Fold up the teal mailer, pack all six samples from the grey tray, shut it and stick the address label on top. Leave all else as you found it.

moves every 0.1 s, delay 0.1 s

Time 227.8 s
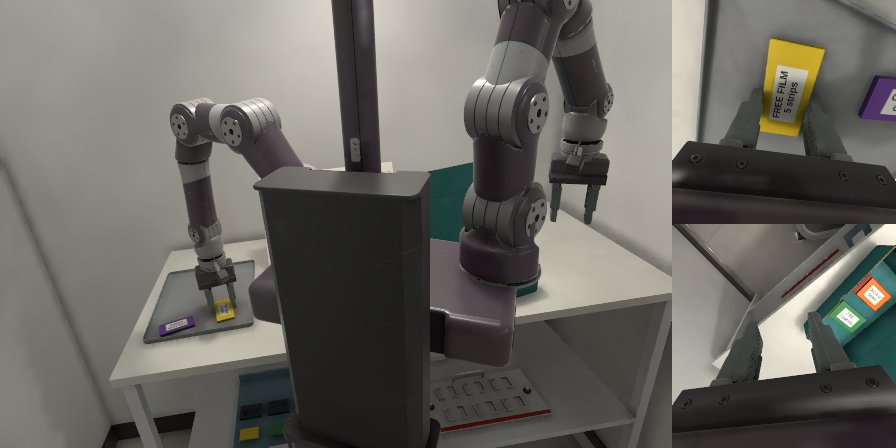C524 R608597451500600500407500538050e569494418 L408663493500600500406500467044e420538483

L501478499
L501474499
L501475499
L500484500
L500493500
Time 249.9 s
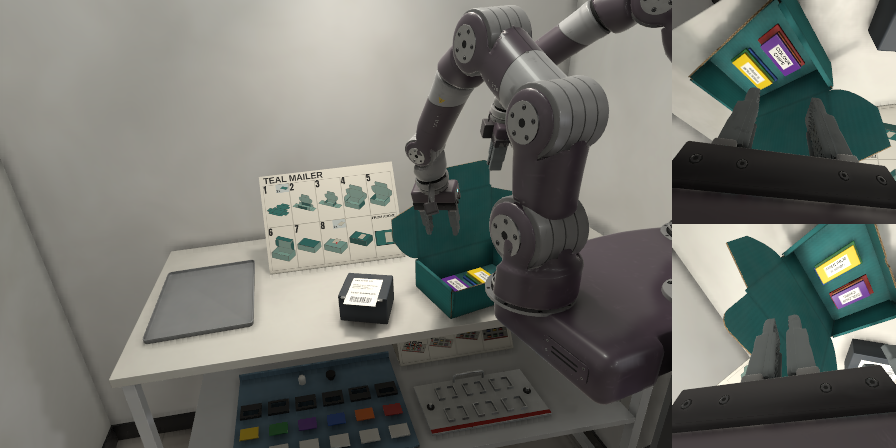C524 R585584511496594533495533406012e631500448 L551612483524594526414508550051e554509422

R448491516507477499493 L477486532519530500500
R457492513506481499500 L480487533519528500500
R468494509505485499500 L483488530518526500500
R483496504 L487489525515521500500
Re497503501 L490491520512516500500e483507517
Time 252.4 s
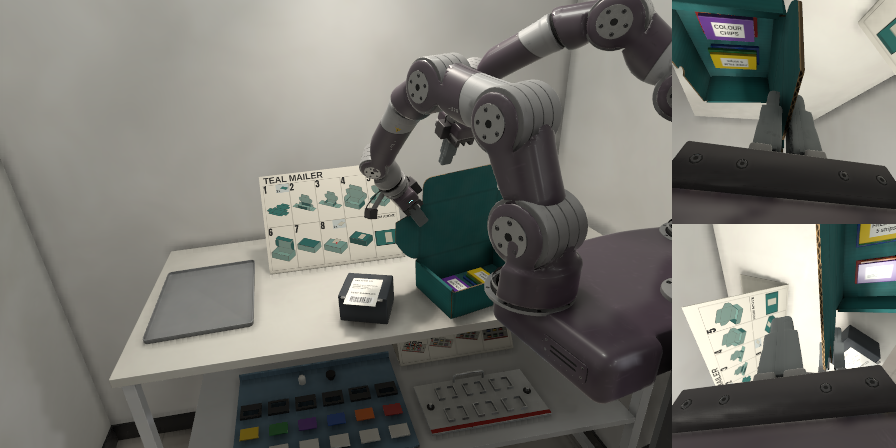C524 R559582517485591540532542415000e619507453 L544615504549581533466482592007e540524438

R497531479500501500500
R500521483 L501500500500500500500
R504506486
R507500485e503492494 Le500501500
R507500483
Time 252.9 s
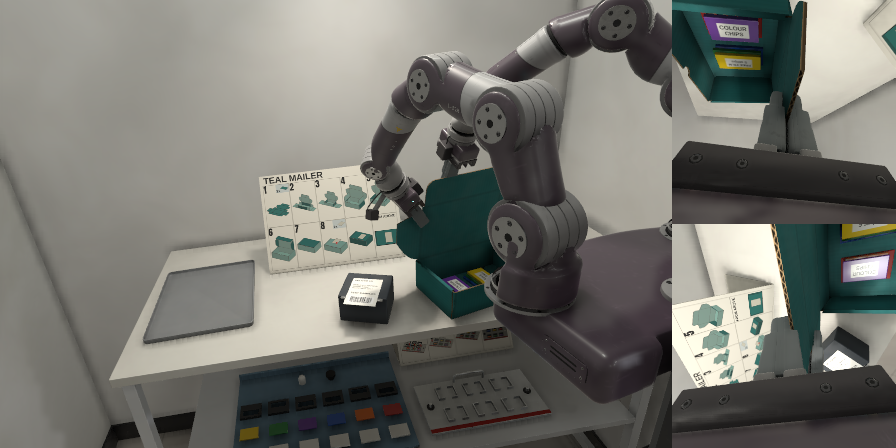C524 R559592508485590540531543415000e617507450 L544615503549581533466483593007e540523438

R507501482
R508505481
R508508481
R509512480
R509515482
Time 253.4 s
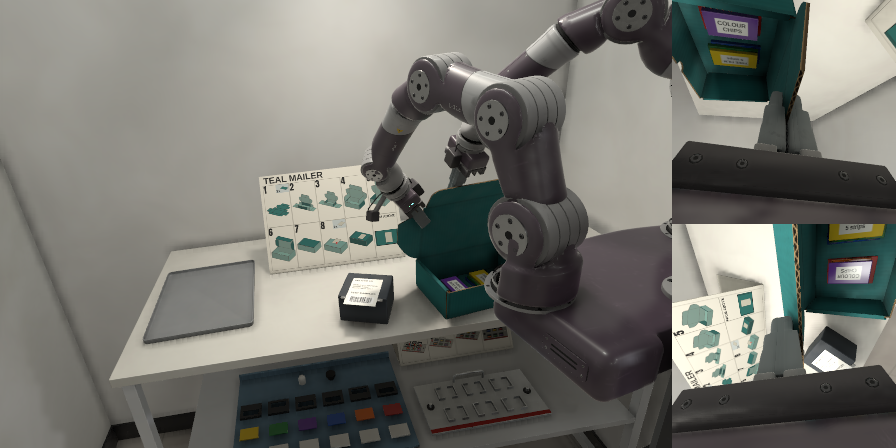C524 R561595499484590541531544415000e619504446 L545616503550580533467482593007e540524437

R509519484
R507522488
R506524492
R504525496
R503524499
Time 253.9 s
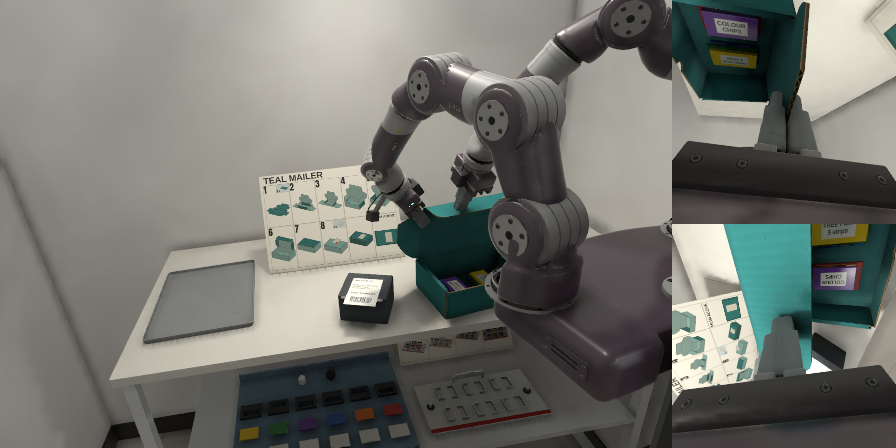C524 R564605494485590541531543415000e618506445 L545616503550580533467482593007e540524438

R501522503502500500500
R500519505505500501500
R500516506506500502500
R499514506505500502500
R500509504503500501500
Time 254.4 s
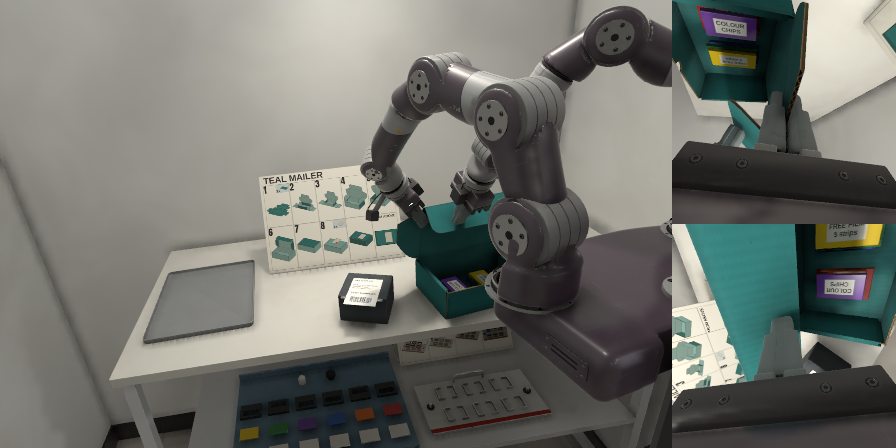C524 R563614497483587547530550419000e614512446 L544616503549580533466483593007e540524438

R501502501
R503492496496500499500
R505483491492500497500
R504473491492500498500 L499498504499500500500
R504468495495500499500 L498497510497500499524
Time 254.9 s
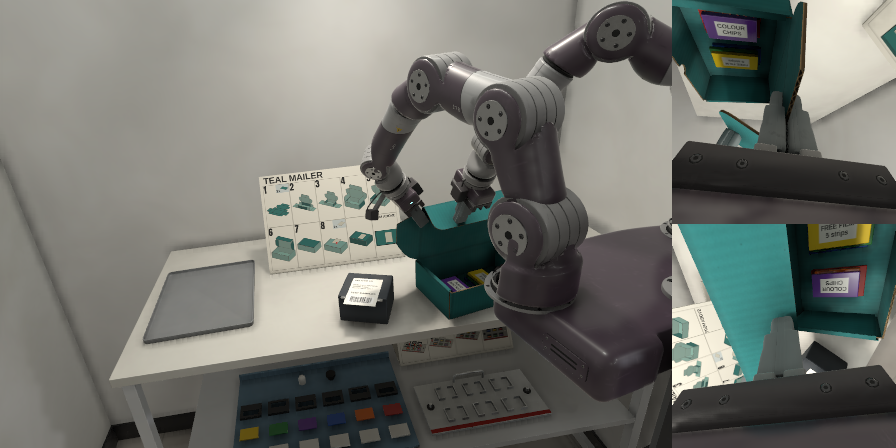C524 R564611495485589542531545416000e614511446 L544616503549581532466484593007e540524438

R512473504 L496497514497500498500
R524480512 L497498512497500498500
R535479520 L498499507
R542477525498500501514 L500499502
R543481530494499503506e518493503 L495500497500499502500e497497501
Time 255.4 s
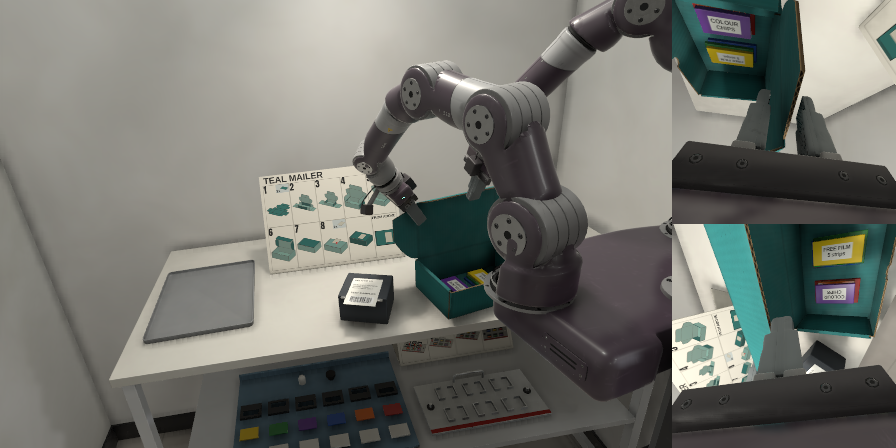C524 R574598500485591539532542415000e624502445 L542615509551581528466490593031e538527443

R542487535490497506505 L488502494499499504503
R540490539488496508500 L478505492498499507500
R538492539488496509530 L473506490498498508507
R537497536488496509500 L475505490498498507500
R537503533489496510508 L482503492498498505500
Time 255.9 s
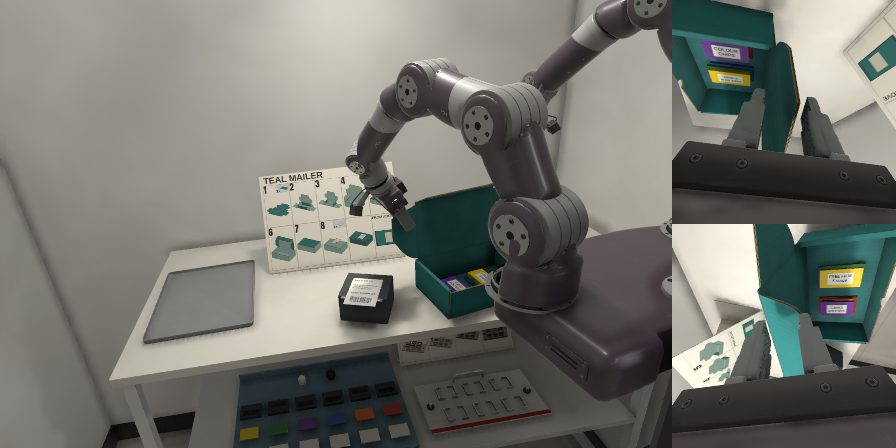C524 R595593519472594520532529410032e637500454 L532617505542587527464489593041e536526442

R537516529490497511500 L491501495499499503500
R536527525491498512500
R530528519493498510500
R523521514495499508500 L501499499
R513511506
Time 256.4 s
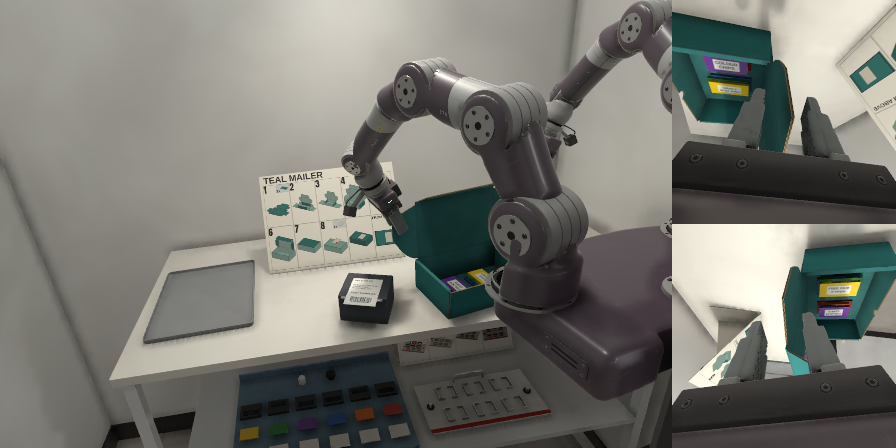C524 R613603533454589501533519407040e647511474 L529618504539588526464488592041e534526441

hold
R500500498500500500500
hold
hold
hold
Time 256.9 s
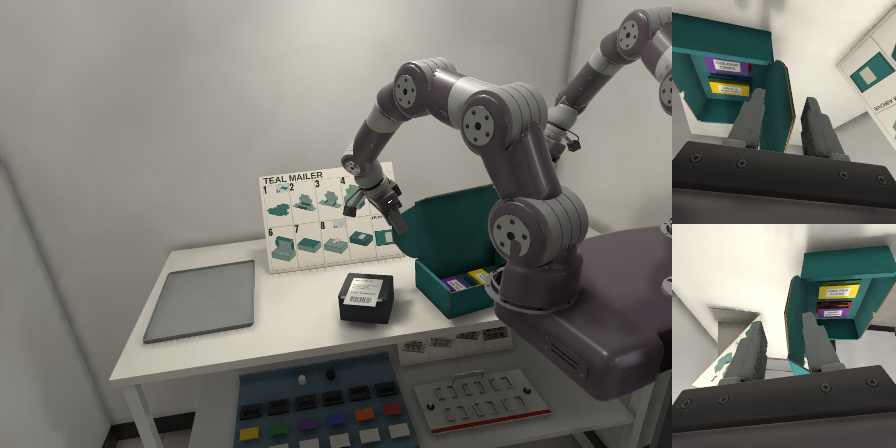C524 R615605534451587500532518407040e649515478 L529618504539588526464488592041e534526441

hold
hold
R499498498
hold
R500499499
hold
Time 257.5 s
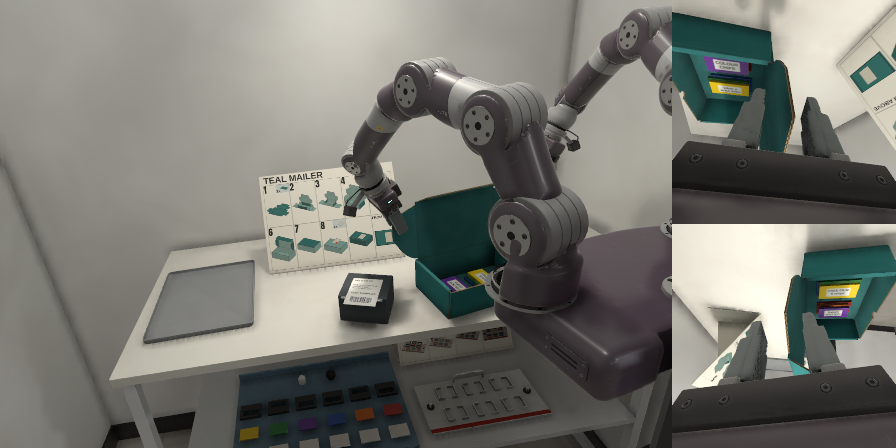C524 R615605534452588500532518407040e649514478 L529618504539588526464489592041e534526441

hold
R494511497499501499500 L500498500500501500500
R486522495497502499500 L500497501500502500500
R482527494496502499500 L500497503500502500500
R484525495496502499497 L499496503500502500497
R491516496498501499496 L500497501500501500496
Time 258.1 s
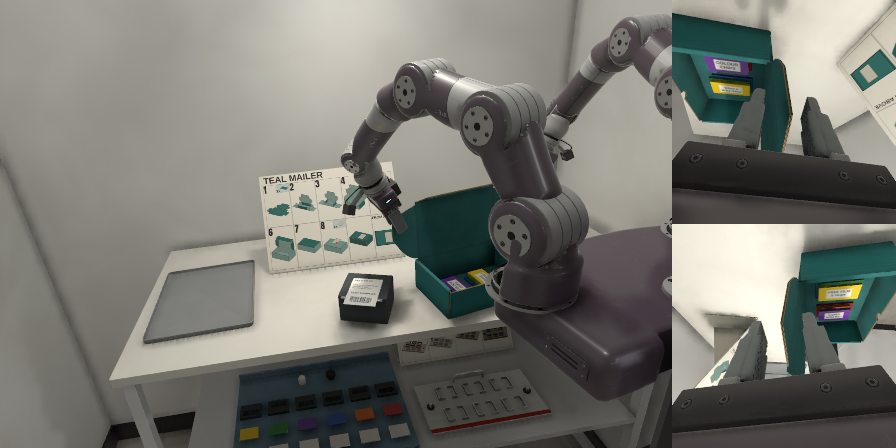C524 R610612533453588498531514406040e646518481 L529617505539588525466489593041e534526442

hold
R501499498500500500497 L501499498500500500497
hold
R500499499500500500497 L500499499500500500497
hold
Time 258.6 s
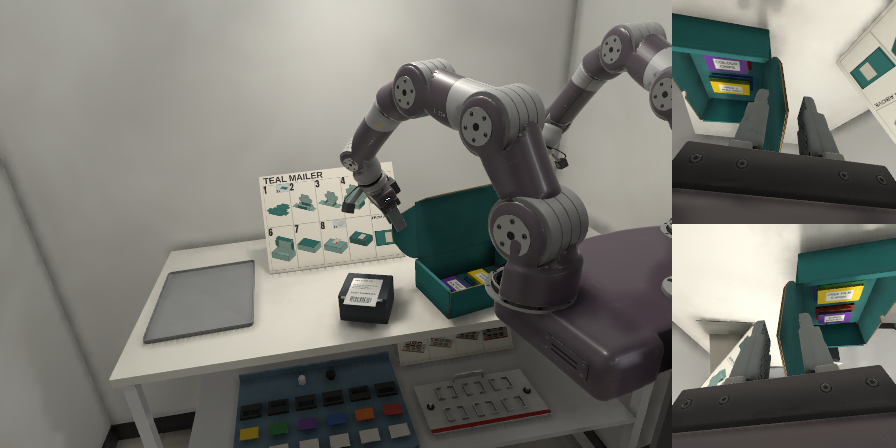C524 R608617532453588496530511405033e644521483 L528617505540588525467489594034e534526442

R500499499500500500497 L500499499500500500497
L501499499
R501499499500500500497 L501499499500500501497
hold
R500499499500500500497 L500499499500500500497
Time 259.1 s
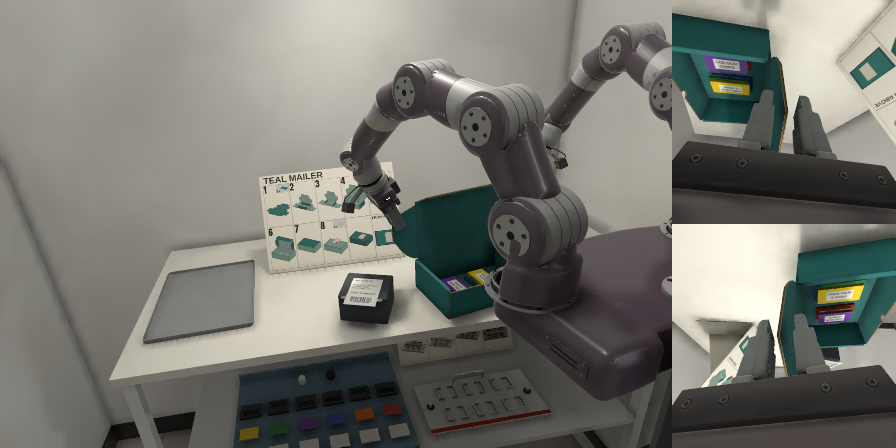C524 R608617532454588496530511405024e644521483 L528617505539589525467489594025e534526442

R500499499
R500499499500500500497 L500499499501500500497
hold
R501499499501500500497 L501499499500500500497
hold
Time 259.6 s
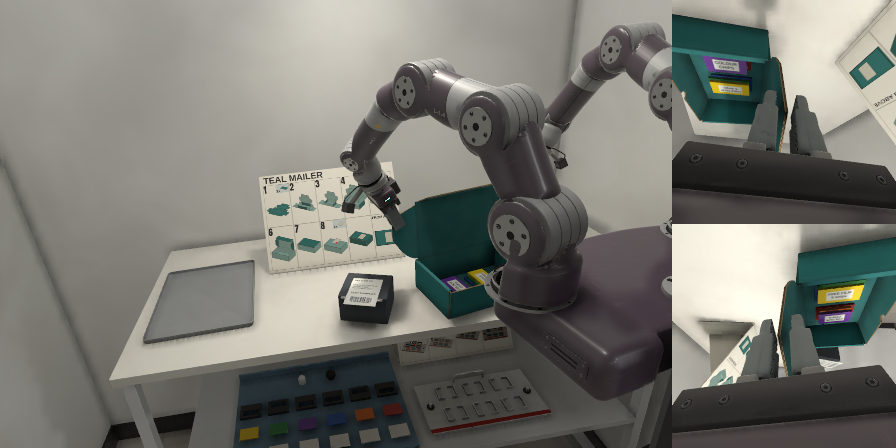C524 R607617532454588496530511405018e644521483 L528617505539588525467488594019e534526442

L501499499500500500497
R500499498499502500500 L501500498500499500500
R501499496495510500500 L501499496496491497500
R501499492491518500497 L503498493492482495497
R501498488488524499508 L506498490490475494500
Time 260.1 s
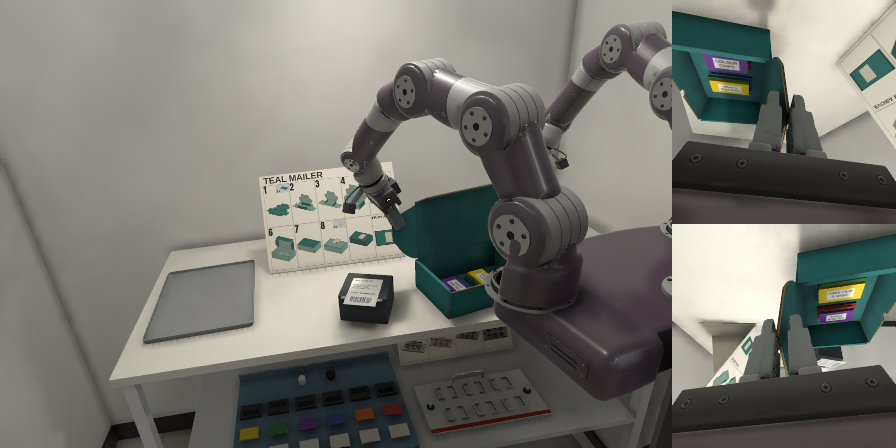C524 R608617532453588496524509403015e644520482 L529617505540588525462491592013e534526442

R501498484487527499497 L510498487490473493497
R499498482486528500500 L512498487489472492500
R497498483486528500497 L513498489489471491505
R494498483486528500500 L515499491489471491500
R492499484486529500506 L515499492489472491503
